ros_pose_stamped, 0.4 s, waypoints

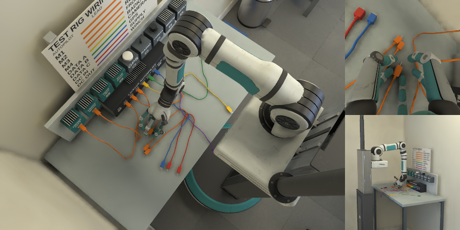R 438 235 882, -5 75 -66, 96 -14 -23, 48, tips 0 -32 147, 31 -10 147, 19 26 147, -19 26 147, -29 -12 147. Base. Camera 192 420 2126, 16 -24 -96, -79 -61 2
pose: {position: {x: 0.4380, y: 0.2345, z: 0.8822}, orientation: {x: -0.720, y: -0.557, z: -0.232, w: 0.343}}
gripper: {position: 0.0478}
thumb: {thumb_x: 0.0000, thumb_y: -0.0317, thumb_z: 0.1468}
index: {index_x: 0.0310, index_y: -0.0101, index_z: 0.1468}
middle: {middle_x: 0.0190, middle_y: 0.0258, middle_z: 0.1470}
ring: {ring_x: -0.0186, ring_y: 0.0260, ring_z: 0.1465}
little: {little_x: -0.0292, little_y: -0.0116, little_z: 0.1465}
base: {forward: 0.0000, left: 0.0000, turn_left: 0.000}

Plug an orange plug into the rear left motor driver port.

pose: {position: {x: 0.4379, y: 0.2357, z: 0.8753}, orientation: {x: -0.719, y: -0.557, z: -0.233, w: 0.343}}
gripper: {position: 0.0238}
thumb: {thumb_x: 0.0000, thumb_y: -0.0173, thumb_z: 0.1439}
index: {index_x: 0.0149, index_y: -0.0052, index_z: 0.1430}
middle: {middle_x: 0.0083, middle_y: 0.0113, middle_z: 0.1422}
ring: {ring_x: -0.0095, ring_y: 0.0128, ring_z: 0.1428}
little: {little_x: -0.0146, little_y: -0.0049, little_z: 0.1425}
base: {forward: 0.0001, left: 0.0000, turn_left: 0.000}
